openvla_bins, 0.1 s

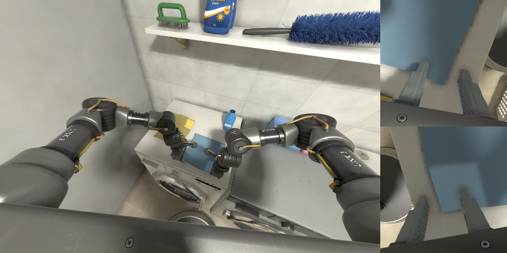R 122 231 679, -16 52 84, 39 -75 54, 40. L -32 177 726, 22 63 75, -33 77 -55, 40. Base. Head 5 50. Camera 1007, 0 -64 -77

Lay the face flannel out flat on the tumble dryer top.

129 129 129 128 128 128 94 128 129 129 128 128 128 93 128 128 128 128 128
